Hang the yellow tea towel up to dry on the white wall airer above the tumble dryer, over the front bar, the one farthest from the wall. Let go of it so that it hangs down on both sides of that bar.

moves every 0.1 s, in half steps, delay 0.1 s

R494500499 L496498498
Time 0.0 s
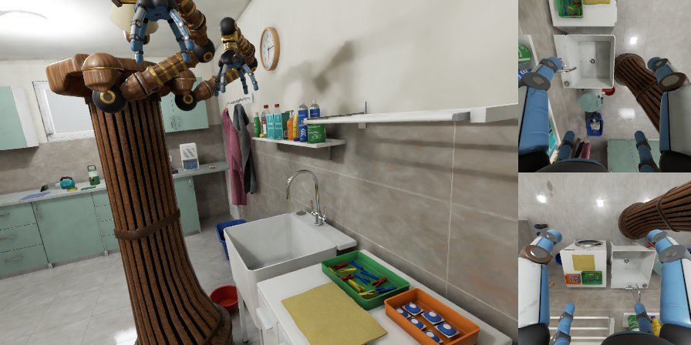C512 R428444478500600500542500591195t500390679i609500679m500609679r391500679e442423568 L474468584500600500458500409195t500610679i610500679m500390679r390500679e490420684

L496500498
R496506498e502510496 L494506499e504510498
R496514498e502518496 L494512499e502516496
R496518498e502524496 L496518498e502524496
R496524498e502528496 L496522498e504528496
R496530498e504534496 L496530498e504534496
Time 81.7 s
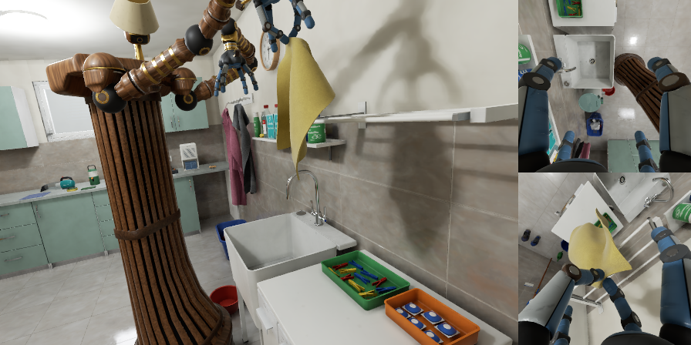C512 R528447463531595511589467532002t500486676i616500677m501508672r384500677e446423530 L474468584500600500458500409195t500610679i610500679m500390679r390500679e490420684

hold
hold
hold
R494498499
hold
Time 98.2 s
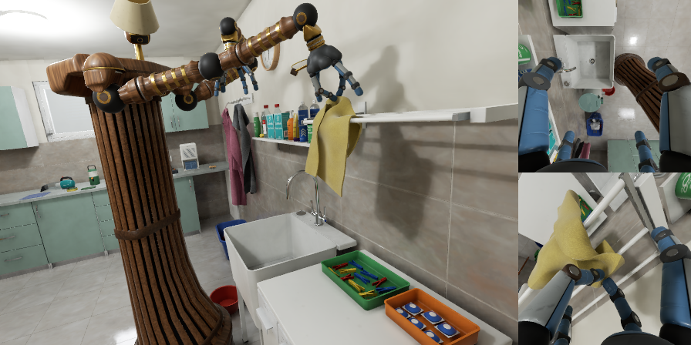C512 R572491500537592513586461532002t500486676i616500677m501508672r384500677e454447539 L474468584500600500458500409195t500610679i610500679m500390679r390500679e490420684

R490528497499500506500
R492528497499500506500
R492522497
R492512497
R492504499500500500500t500521485
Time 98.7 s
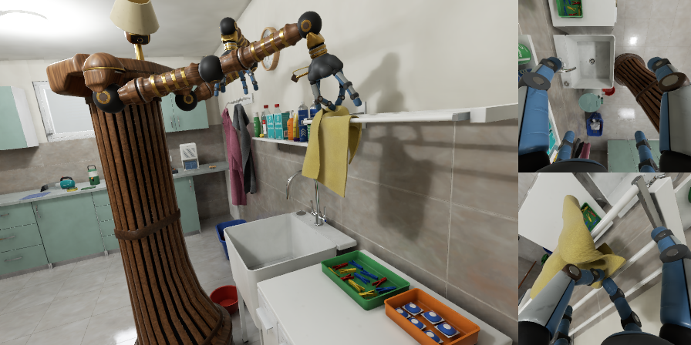C512 R571499499531594512589467532002t500486676i616500677m501507672r384500677e454451536 L474468584500600500458500409195t500610679i610500679m500390679r390500679e490420684

hold
hold
hold
hold
hold
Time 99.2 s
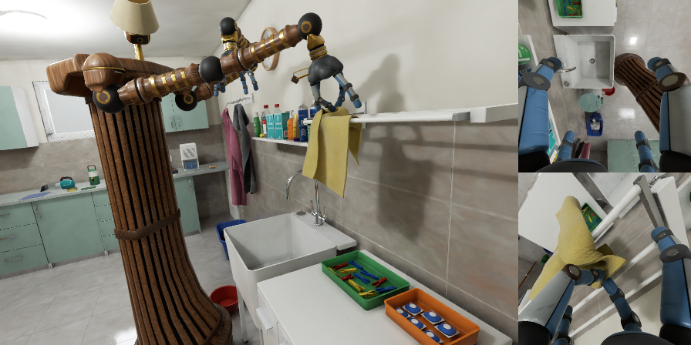C512 R570500499531595512589467532002t500486676i616500677m501507672r384500677e454451535 L474468584500600500458500409195t500610679i610500679m500390679r390500679e490420684

hold
hold
hold
hold
hold
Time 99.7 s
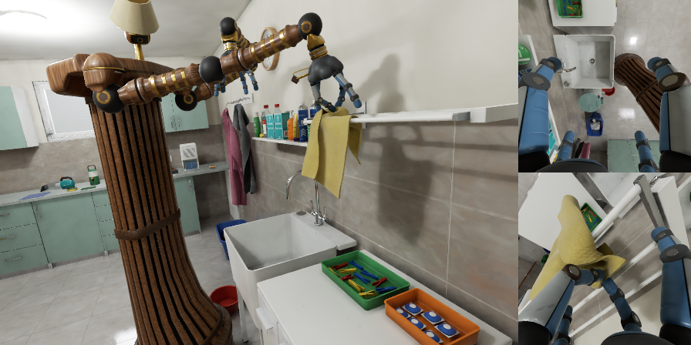C512 R571500499531594512589467532002t500486676i616500677m501507672r384500677e454451535 L474468584500600500458500409195t500610679i610500679m500390679r390500679e490420684

hold
hold
hold
hold
hold
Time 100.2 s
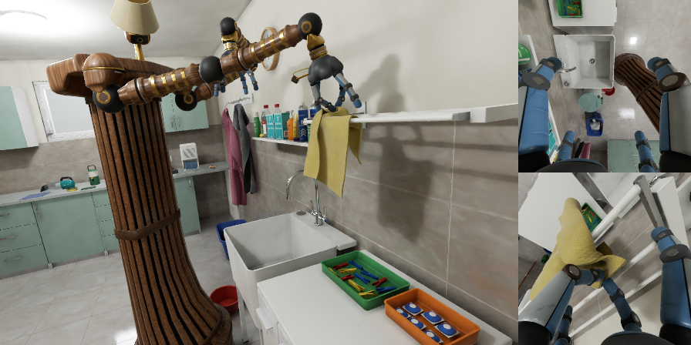C512 R571500499531594512589467532002t500486676i616500677m501507672r384500677e454451535 L474468584500600500458500409195t500610679i610500679m500390679r390500679e490420684

hold
hold
hold
hold
hold
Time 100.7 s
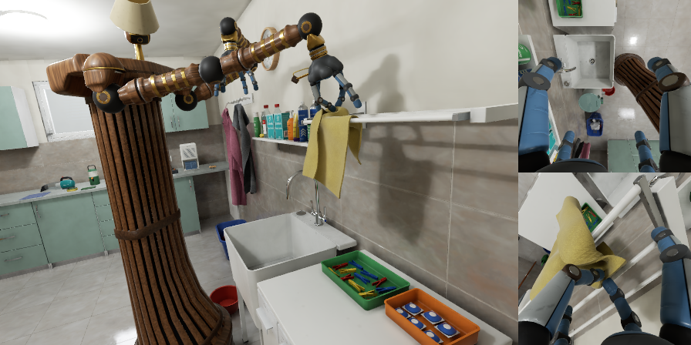C512 R570500499531594512589467532002t500486676i616500677m501507672r384500677e454451535 L474468584500600500458500409195t500610679i610500679m500390679r390500679e490420684

hold
hold
hold
hold
hold
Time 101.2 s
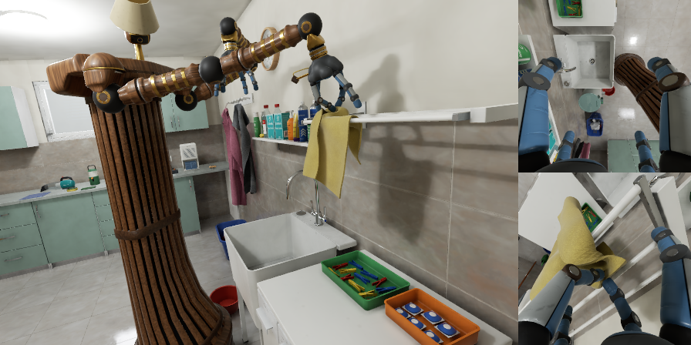C512 R571500499531594512589467532002t500486676i616500677m501507672r384500677e454451535 L474468584500600500458500409195t500610679i610500679m500390679r390500679e490420684

hold
hold
hold
hold
hold
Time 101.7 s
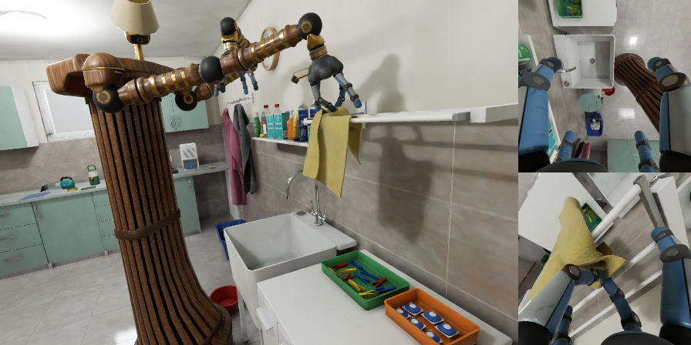C512 R570500499531594512589467532002t500486676i616500677m501507672r384500677e454451535 L474468584500600500458500409195t500610679i610500679m500390679r390500679e490420684

R494490501500500498500
R496482502502500496500
R501474506501500494500
R503470506501500492500
R501474506503500492500
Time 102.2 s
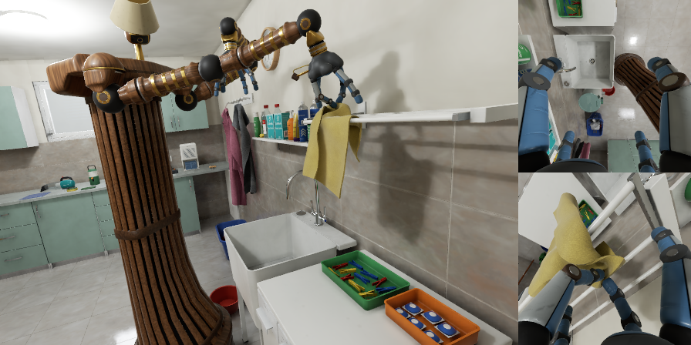C512 R572496500534593512588464532002t500486676i616500677m501507672r384500677e454449536 L474468584500600500458500409195t500610679i610500679m500390679r390500679e490420684

R498480502
R496488500
R494496499500500498500
R494500499
hold
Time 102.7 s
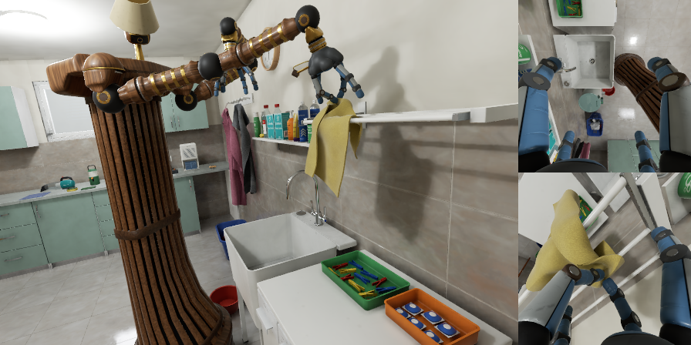C512 R573493501537592513586461532002t500486676i616500677m501508672r384500677e454448537 L474468584500600500458500409195t500610679i610500679m500390679r390500679e490420684

hold
hold
hold
hold
hold
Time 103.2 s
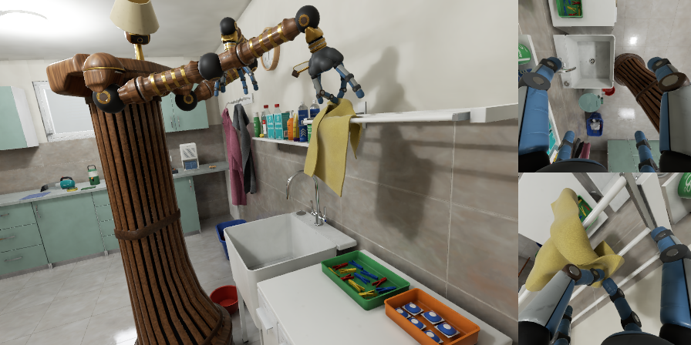C512 R573493501537592513586461532002t500486676i616500677m501508672r384500677e454448537 L474468584500600500458500409195t500610679i610500679m500390679r390500679e490420684

hold
hold
hold
hold
hold
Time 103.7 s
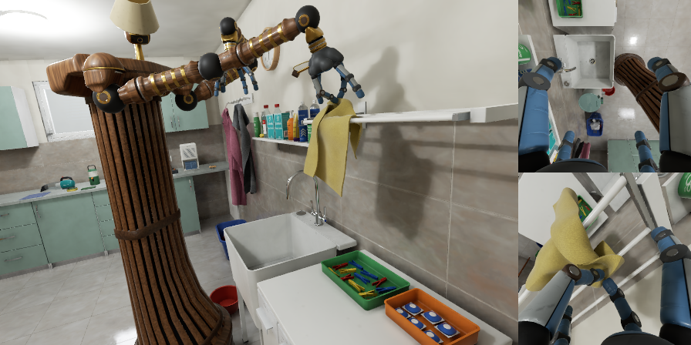C512 R573493501537592513586461532002t500486676i616500677m501508672r384500677e454448537 L474468584500600500458500409195t500610679i610500679m500390679r390500679e490420684

hold
hold
hold
hold
hold
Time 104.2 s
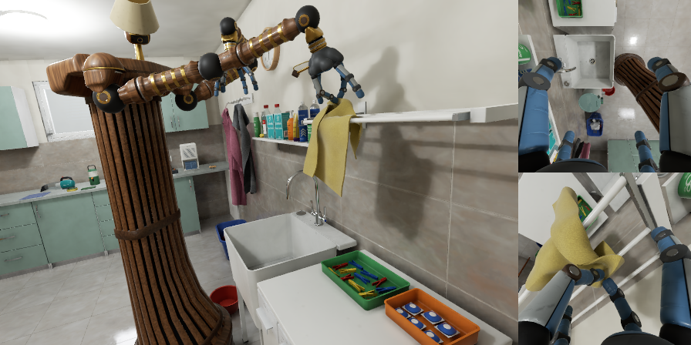C512 R573493501537592513586461532002t500486676i616500677m501508672r384500677e454448537 L474468584500600500458500409195t500610679i610500679m500390679r390500679e490420684

hold
hold
hold
hold
hold
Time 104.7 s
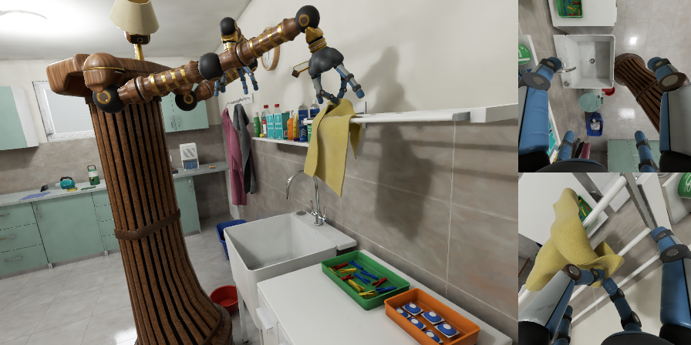C512 R573493501537592513586461532002t500486676i616500677m501508672r384500677e454448537 L474468584500600500458500409195t500610679i610500679m500390679r390500679e490420684

hold
hold
hold
hold
hold
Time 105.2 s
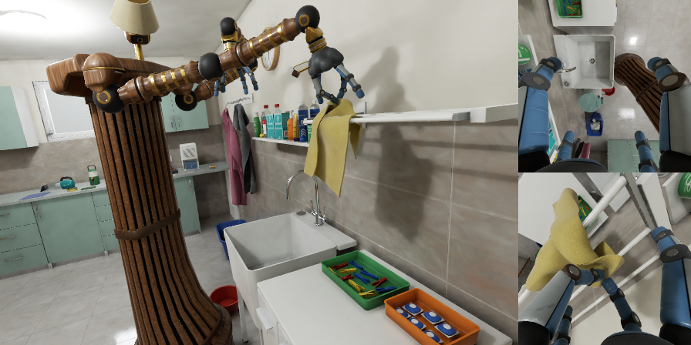C512 R573493501537592513586461532002t500486676i616500677m501508672r384500677e454448537 L474468584500600500458500409195t500610679i610500679m500390679r390500679e490420684

Rt500512491i506500497m499487490r495500498
Rt500488500i519500490m499513502r482500490
Rt500475502i522500487m499536507r478500487
Rt500468504i520500487m500543508r476500483
Rt500473503i515500489
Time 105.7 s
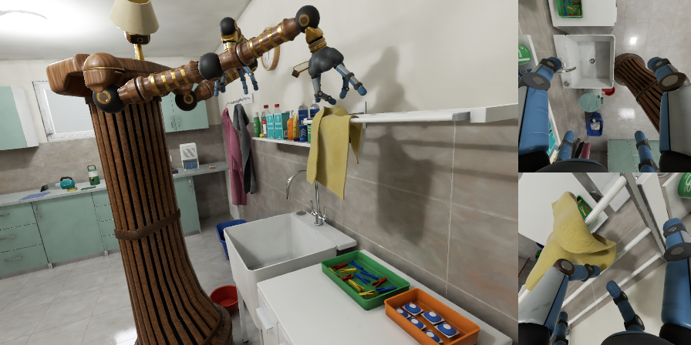C512 R573493501537592513586461532038t500470677i634500667m500527676r366500667e454448537 L474468584500600500458500409195t500610679i610500679m500390679r390500679e490420684

Rt500486501m500515501
Rt500495500
Rm500501500
Ri502500498
R494498501
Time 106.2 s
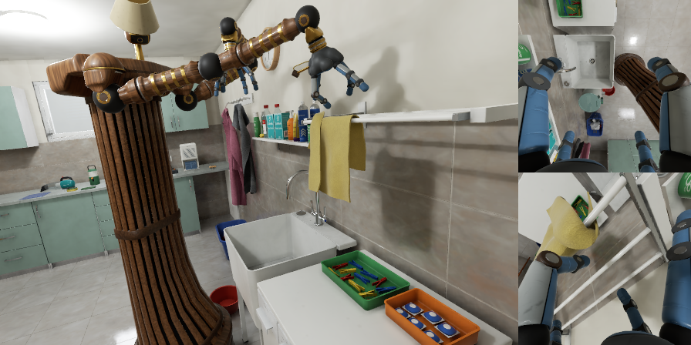C512 R573492501537592513586461532080t500450679i644500659m500550679r355500658e454448537 L474468584500600500458500409195t500610679i610500679m500390679r390500679e490420684

hold
hold
R494496501
hold
hold
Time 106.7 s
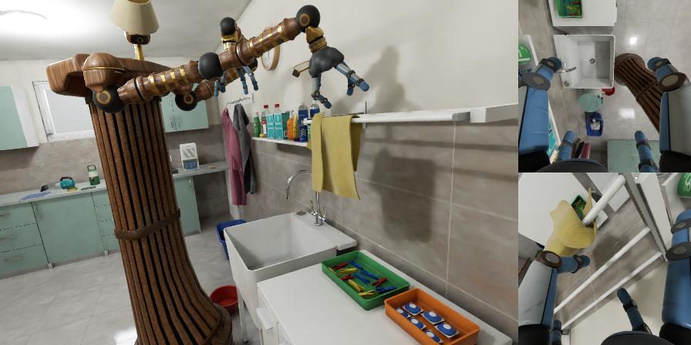C512 R574492501537592513586461532080t500450679i644500659m500550679r355500658e454447536 L474468584500600500458500409195t500610679i610500679m500390679r390500679e490420684

R492496499
R489488495
R483478492
R476466486500500502500
R470456483
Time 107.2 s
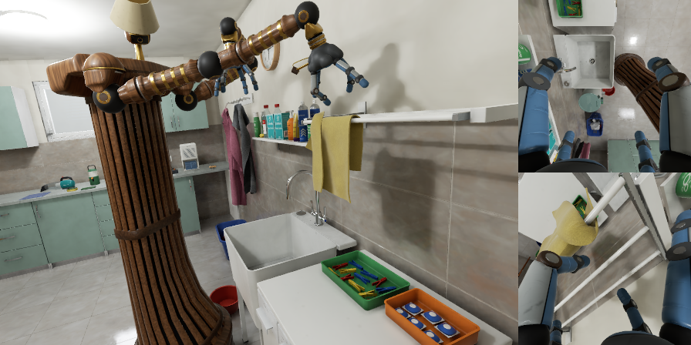C512 R573489500537592513586461532080t500450679i644500659m500550679r355500658e454446536 L474468584500600500458500409195t500610679i610500679m500390679r390500679e490420684

R459454474
R451458469498500502500
R440466460
R427476451
R418486444500500504500
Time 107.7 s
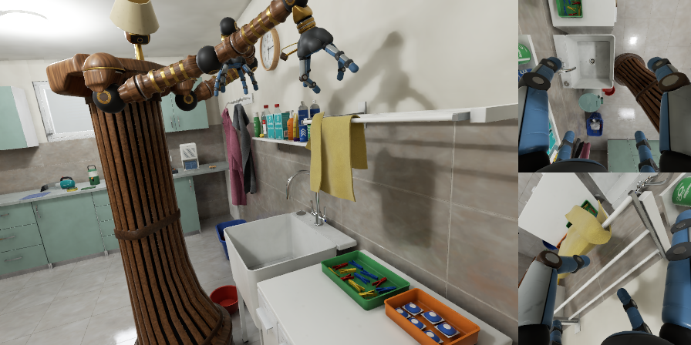C512 R561478491536592513587462532080t500450679i644500659m500550679r355500658e452440540 L474468584500600500458500409195t500610679i610500679m500390679r390500679e490420684

R411492439498500504500e502504502
R409494435498500504500e502508498
R409496437
R416494442498500504500
R426494449
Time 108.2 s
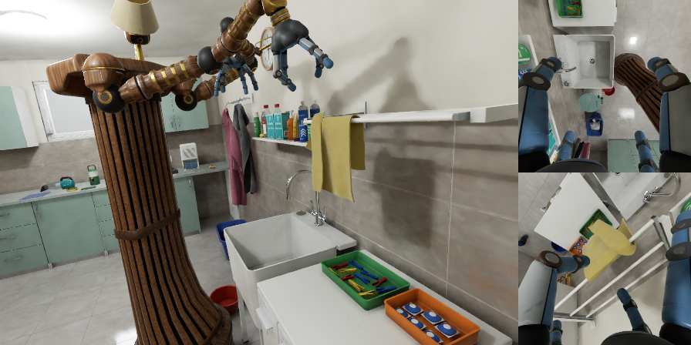C512 R537476475535593513587463532080t500450679i644500659m500550679r355500658e452439546 L474468584500600500458500409195t500610679i610500679m500390679r390500679e490420684

R444496463498500504500
R463498476
R481500488500500504500
hold
hold
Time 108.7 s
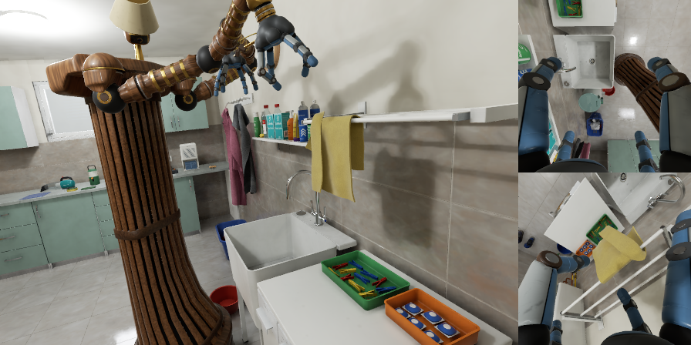C512 R527476468533594512588465532080t500450679i644500659m500550679r355500657e452438545 L474468584500600500458500409195t500610679i610500679m500390679r390500679e490420684

hold
hold
hold
hold
R496498496
hold
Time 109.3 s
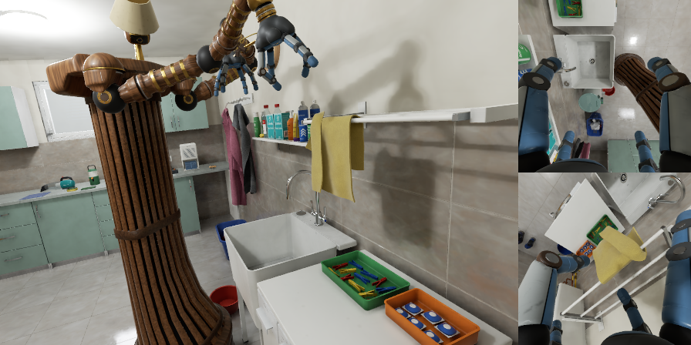C512 R527476468532594512588466532080t500450679i644500659m500550679r355500657e452438545 L474468584500600500458500409195t500610679i610500679m500390679r390500679e490420684

hold
hold
hold
hold
hold
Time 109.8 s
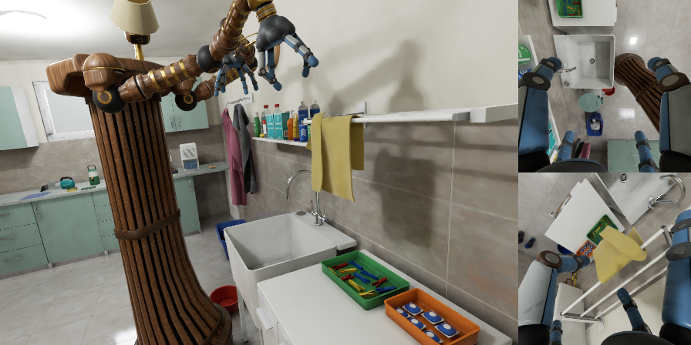C512 R528476467532594512588466532080t500450679i644500659m500550679r355500657e452438545 L474468584500600500458500409195t500610679i610500679m500390679r390500679e490420684

hold
hold
hold
hold
hold
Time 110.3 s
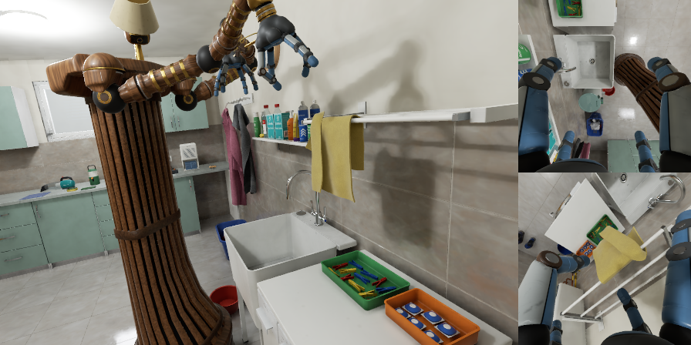C512 R527476467532594512588466532080t500450679i644500659m500550679r355500657e452438545 L474468584500600500458500409195t500610679i610500679m500390679r390500679e490420684

done
